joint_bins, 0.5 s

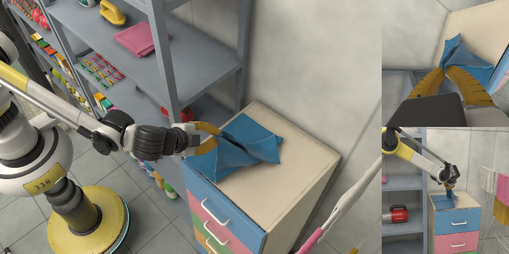R joints -26 37 122 49 66 -13, 607 476 1177, 7 80 -59, 50 -54 -68, 3. Torso joints 215. Camera 1016 84 1927, -51 37 -78, 67 74 -8

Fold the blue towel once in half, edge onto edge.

127 124 153 125 133 61 10 128
